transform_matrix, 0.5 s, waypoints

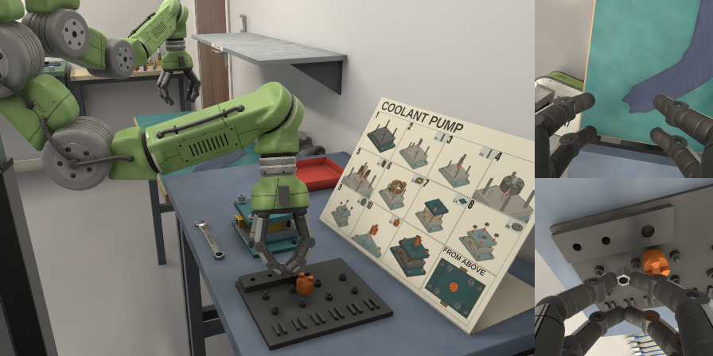R 481 -273 65, 0 -34 -94, 100 1 0, 8, tips 18 -12 146, 18 12 146, -18 6 144, -18 -6 144. L 295 561 170, 0 0 -100, 92 39 0, 55, tips 19 35 146, 18 -36 146, -18 -35 147, -18 35 146. Base. Camera 369 -899 481, 13 92 -38, 99 -14 -1
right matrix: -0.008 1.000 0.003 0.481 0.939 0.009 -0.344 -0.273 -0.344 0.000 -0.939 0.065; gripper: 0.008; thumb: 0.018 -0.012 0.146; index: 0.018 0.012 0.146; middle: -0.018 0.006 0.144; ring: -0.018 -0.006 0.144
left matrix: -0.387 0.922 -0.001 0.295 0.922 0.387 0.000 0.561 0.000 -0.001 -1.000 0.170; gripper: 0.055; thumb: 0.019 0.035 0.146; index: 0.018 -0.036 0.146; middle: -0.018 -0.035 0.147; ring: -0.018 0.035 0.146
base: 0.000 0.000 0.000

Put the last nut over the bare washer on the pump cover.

right matrix: -0.712 0.653 0.258 0.492 0.614 0.758 -0.222 -0.230 -0.340 0.001 -0.940 0.075; gripper: 0.000; thumb: 0.018 0.006 0.137; index: 0.018 -0.015 0.132; middle: -0.018 -0.012 0.133; ring: -0.018 0.013 0.133
left matrix: -0.387 0.922 0.000 0.296 0.922 0.387 0.000 0.561 0.000 -0.001 -1.000 0.170; gripper: 0.054; ring: -0.018 0.036 0.146
base: 0.000 0.000 -0.001
